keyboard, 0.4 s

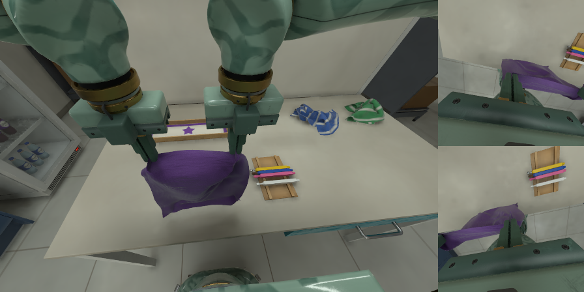R 34 229 198, 0 100 0, 99 0 10, 2. L -135 229 179, 0 100 0, 99 0 10, 2. Base. Head -6 49. Camera 1308, 0 75 66, 100 0 0

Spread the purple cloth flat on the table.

R> a1 f37 w8 x2 L> a1 f37 w8 x2
